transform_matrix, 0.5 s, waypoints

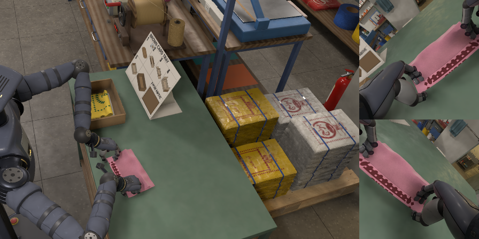R 494 -160 856, 3 3 -100, 94 34 3, 24, tips 15 26 124, 24 65 125, 6 65 125, -10 41 66, -22 39 59. L 453 39 856, 4 -2 -100, -100 -6 -4, 26, tips 15 -25 125, 24 -66 126, 6 -65 125, -10 -40 66, -21 -39 60. Base. Camera 245 -1033 2270, 31 62 -72, 93 -34 11
right matrix: -0.336 0.942 0.025 0.494 0.942 0.335 0.027 -0.160 0.017 0.033 -0.999 0.856; gripper: 0.024; thumb: 0.015 0.026 0.124; index: 0.024 0.065 0.125; middle: 0.006 0.065 0.125; ring: -0.010 0.041 0.066; little: -0.022 0.039 0.059
left matrix: 0.061 -0.997 0.041 0.453 -0.998 -0.062 -0.023 0.039 0.025 -0.040 -0.999 0.856; gripper: 0.026; thumb: 0.015 -0.025 0.125; index: 0.024 -0.066 0.126; middle: 0.006 -0.065 0.125; ring: -0.010 -0.040 0.066; little: -0.021 -0.039 0.060
base: 0.000 0.000 0.000

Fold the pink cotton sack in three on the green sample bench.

right matrix: -0.334 0.942 0.018 0.505 0.942 0.334 0.023 -0.160 0.016 0.025 -1.000 0.852; gripper: 0.010; thumb: 0.014 0.033 0.124; index: 0.024 0.057 0.126; middle: 0.006 0.057 0.125; little: -0.022 0.039 0.060
left matrix: 0.063 -0.997 0.036 0.465 -0.998 -0.064 -0.021 0.042 0.023 -0.035 -0.999 0.852; gripper: 0.008; thumb: 0.015 -0.034 0.125; index: 0.024 -0.055 0.125; middle: 0.006 -0.057 0.125
